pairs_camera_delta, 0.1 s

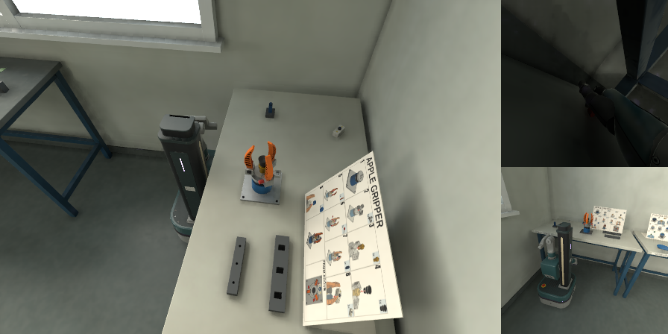R 365 182 1964, 48 21 85, 66 -73 -19, 0, tips 64 96 80, 23 80 105, 5 84 111, -13 78 106, -32 69 91. Base. Camera 1653, -1 -61 -79

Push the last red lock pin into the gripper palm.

position x=-10 y=+8 z=-5 thumb thumb_x=+0 thumb_y=+0 thumb_z=+0 index index_x=+0 index_y=+0 index_z=+0 ring ring_x=+0 ring_y=+0 ring_z=+0 little little_x=+0 little_y=+1 little_z=+0
